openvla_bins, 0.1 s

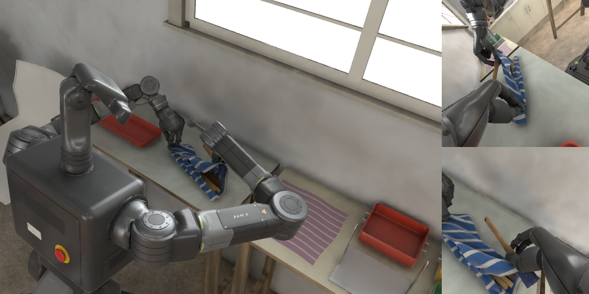R -8 57 1338, -22 71 66, 61 -43 67, 0, tips 26 41 124, 26 62 126, 7 51 124, -10 43 56, -22 42 51. L -183 -12 1460, -1 79 61, -76 -40 52, 0, tips 13 -44 124, 25 -50 126, 7 -54 127, -10 -43 56, -22 -42 51. Base. Camera 1757, 7 -77 -64

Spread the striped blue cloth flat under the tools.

129 128 128 127 129 126 0 128 128 128 128 128 128 128 128 128 128 128 128 128 128 128 128 128 128 128 128 128 0 128 128 128 128 128 128 128 128 128 128 128 128 128 128 128 128 128 128
